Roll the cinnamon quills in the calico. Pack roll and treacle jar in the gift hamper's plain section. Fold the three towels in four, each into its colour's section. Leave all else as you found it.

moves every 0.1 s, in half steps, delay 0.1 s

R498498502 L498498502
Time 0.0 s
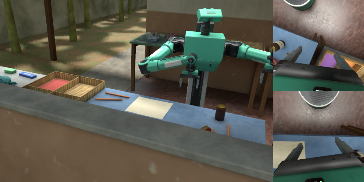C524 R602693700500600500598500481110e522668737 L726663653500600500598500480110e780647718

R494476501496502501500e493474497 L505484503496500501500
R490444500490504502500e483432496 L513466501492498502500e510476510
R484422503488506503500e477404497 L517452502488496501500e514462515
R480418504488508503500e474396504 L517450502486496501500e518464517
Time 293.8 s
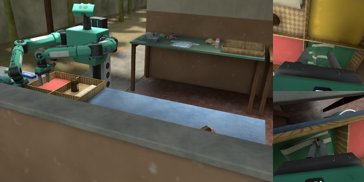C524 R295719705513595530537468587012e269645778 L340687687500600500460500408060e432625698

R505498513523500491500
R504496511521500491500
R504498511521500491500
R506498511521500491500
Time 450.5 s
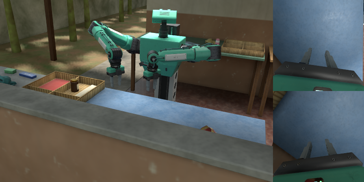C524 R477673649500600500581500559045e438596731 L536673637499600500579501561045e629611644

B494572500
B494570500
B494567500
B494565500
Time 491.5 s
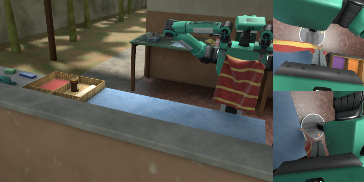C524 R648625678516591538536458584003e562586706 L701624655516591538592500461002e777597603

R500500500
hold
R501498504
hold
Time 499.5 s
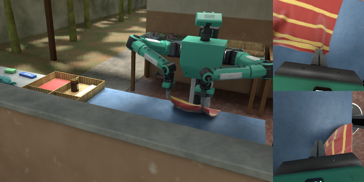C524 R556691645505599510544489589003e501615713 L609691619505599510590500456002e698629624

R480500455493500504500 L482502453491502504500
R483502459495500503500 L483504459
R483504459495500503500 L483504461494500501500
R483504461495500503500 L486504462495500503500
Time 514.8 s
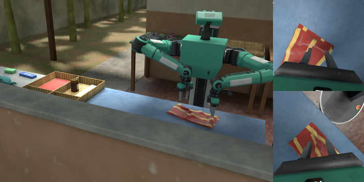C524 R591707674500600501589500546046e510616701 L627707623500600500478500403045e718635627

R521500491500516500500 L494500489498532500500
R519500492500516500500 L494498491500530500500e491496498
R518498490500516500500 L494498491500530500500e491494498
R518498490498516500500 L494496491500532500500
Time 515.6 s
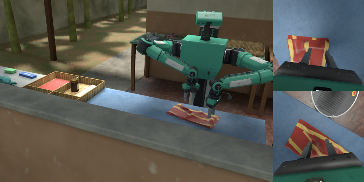C524 R600707669500600501597500523046e519616695 L624707618500600500434500425045e715634627

R521500491500516500500 L494500489500530500500
R521500491500516500500 L494498489500532500500
R521498491500516500500 L494496491500532500500
R521498491500516500500 L494498491500532500500
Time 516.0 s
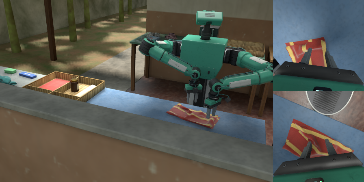C524 R604708666500600501599500511046e523616692 L623707615500600500418500442045e714635626

R519498492498516500500 L494498489500532500500
R519498492498516500500 L492498490498532500500
R521498491500516500500 L492498490498530500500
R520498489500516498500 L494498489500530500500e489498498
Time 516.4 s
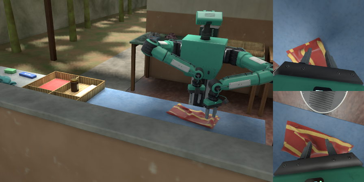C524 R609707664500600501600500498046e527616689 L622707612500600500407500464045e712635626

R528500486500516498500e526502486 L497498495500532500500e491496498
R535500482500518500500 L500500498500532500500
R539502479500518500500 L500500502500530500500
R539504479500516500500 L501506504500530500500
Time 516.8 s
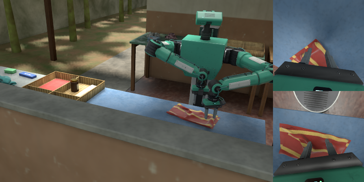C524 R616708660500600501599500485046e534617685 L621708611500600500401500487045e712635626

R538502477498516500500 L498504502498530500500
R537502480498518500500 L498502502498530500500
R537504480500518500500 L499502504500530500500
R539504479500518498500 L499502504500530500500
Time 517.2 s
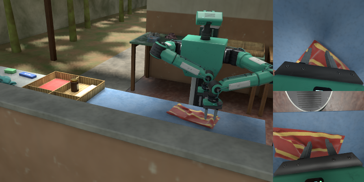C524 R624709655500600501596500472046e543619681 L621709611500600500401500510045e712636626

R539504479498518498500e540508485 L498502502500530500500
R539504479498518500500e544506486 L498502502500530500500
R540502477500518500500e542510487 L498504502500530500500e494498499
R540502477500516500500 L498502502500530500500
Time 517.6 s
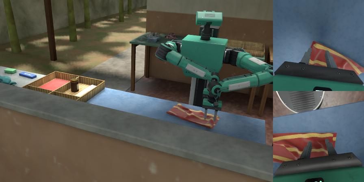C524 R633710649500600501591500459046e552621678 L621710611500600500406499533045e711637625

R538502477500516500500 L497502503500530500500
R535504480498516498500 L497502505500528500500
R520502489498510498500 L498500502498518500500
hold
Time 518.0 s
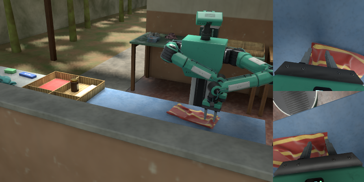C524 R640711645501600501586500450046e559623676 L621711611500600500414500550045e711637625

hold
hold
R500498500500500500500
hold
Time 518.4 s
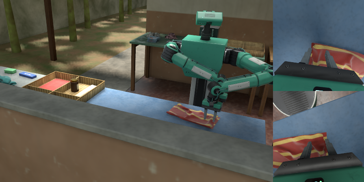C524 R640711645501600501586500450046e559623676 L621711611499600500414500551045e711637625

R499508504 L499508504
R499524506500502502500 L497526507
R499536504 L497538507502502500500
R500540502501502504500 L497542505
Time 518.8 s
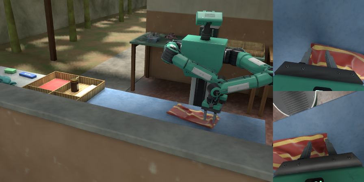C524 R640716645500600501586501449046e560626675 L621716612500600501414499551045e710640625

R499534504e515518495 L497534505
R499522504 L499522504
R499514504 L498514502
R499514504 L500516502
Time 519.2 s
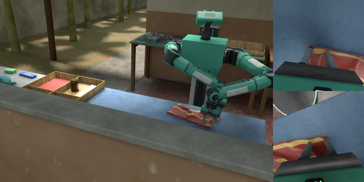C524 R640722645498600501586502448046e562629675 L620722612500600501414499551045e709643625

R500510502 L500512502
R500504502
hold
hold
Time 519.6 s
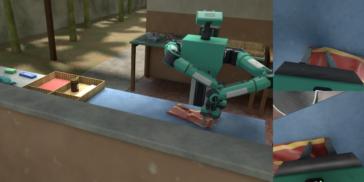C524 R641724646498600501586502448046e562630675 L620724612500600501414499551045e709643625

hold
hold
hold
R497498503
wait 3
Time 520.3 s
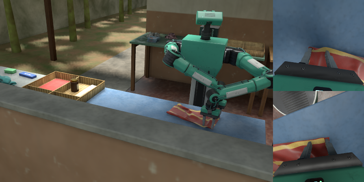C524 R640724646498600501586502448046e562630675 L620724612500600501414499551045e709643625

hold
R500502502 L498502502
R500506502 L498504502
R498506502500500500497 L501504504
R498506502500500500490
L500506502
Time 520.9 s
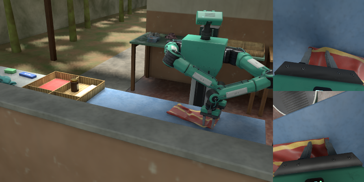C524 R640724646498600501586502448036e562630675 L620724612500600500414500551045e709643625

R498506502500500500505 L498506502500500500494
R497506503 L497506505
R495506503 L495506505500500500496
R493506506500500502494 L495506505
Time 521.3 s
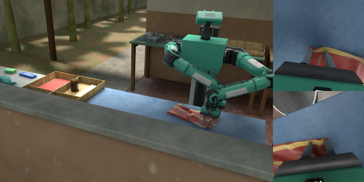C524 R640724646499600501586502448041e562630675 L620724612500600500414500551036e708644625

R491506506 L495506507500500502495
R493506506500500502493 L493504508
R493506506 L493504508502500502495
R493506506500500502496 L493506506
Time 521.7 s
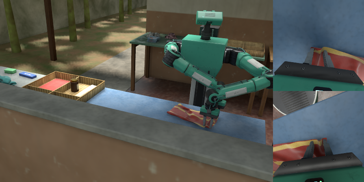C524 R640724646498600501586502448030e562630675 L619724613500600500414500551027e708644625

R491504506502500502493 L493506506500500500495
hold
R493506504500500500493 L495504507500502502495
R493506506500500502500 L493504508
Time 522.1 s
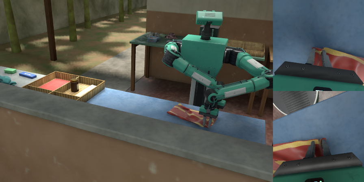C524 R639724647497600502586503448017e561630675 L618724613500600500414500551018e707644625

R493506506500500502496 L493506506502500502495
R493504506502500502500 L495506505
R493506506502500502496 L495506505500500500495
R493506506501500504500 L493506508
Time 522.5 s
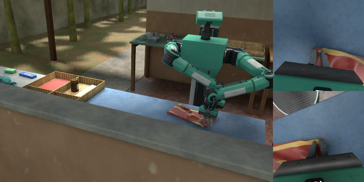C524 R638724647497600503586504448009e561630675 L618724614499600501414499552011e707644625

R493506506501500504497 L493504508500500502496
R493504506
R493506506502500500497 L495506505502500502500
R491506508
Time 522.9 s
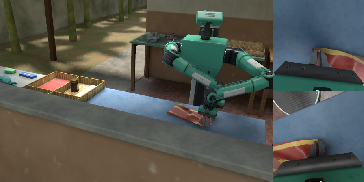C524 R637724647495600503585506448003e560630675 L617724614499600501414498552010e706644625

L495506505500500502497
L497504505500500502497
L497506505502500502497
R497504503500500502504 L499506504502500502497
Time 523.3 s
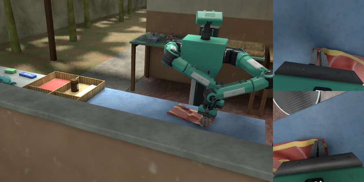C524 R636724648495600503585506448003e560630675 L616724615498600501415498552010e706644625

L499506504500500500497
L499506504500498500497
R497506503
L499504504500500502497
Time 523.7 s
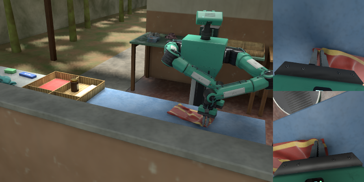C524 R636724648495600503585506448003e560630675 L616724615498600501414497551010e706644625

hold
L498506502500500500497
hold
R497500505500500498500 L499500504
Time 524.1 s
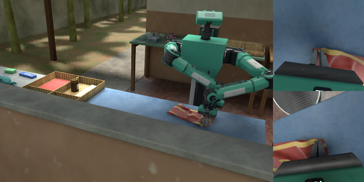C524 R636724648495600503585506448003e560630675 L616724615498600501414497552009e706645625

R495488505497500497500 L497490505500500498500
R495478505497500497500 L495480505500500498497
R497472505497500495500 L495472505500502498497
R497472505497500495500 L497472505498502498500
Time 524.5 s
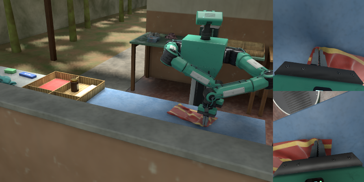C524 R635721648497600502586504448003e557627676 L615721615499600501414498552002e706643624

R495474503497500495500 L497472503498500498500
R497480503 L498480502500500498504
R497490503 L498490502
hold
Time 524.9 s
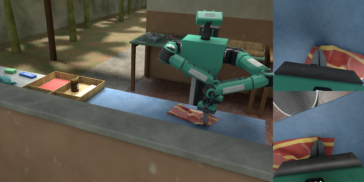C524 R635717649500600500586500448003e554625677 L615717615500600501415500552002e705641624

hold
hold
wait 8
R500508500500506500500 L498506498
R499518496500510502500 L497514495498500498500
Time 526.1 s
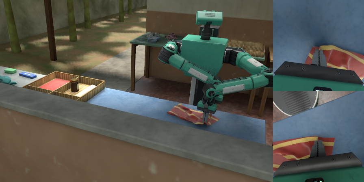C524 R635717649500600500585500448003e554626676 L615717615500600501415500552002e705641624

R500522492502510502500 L497516495
R500522492502512502500 L495514497
R499520494501512504500 L495514497
R499518496501510504500 L497514497
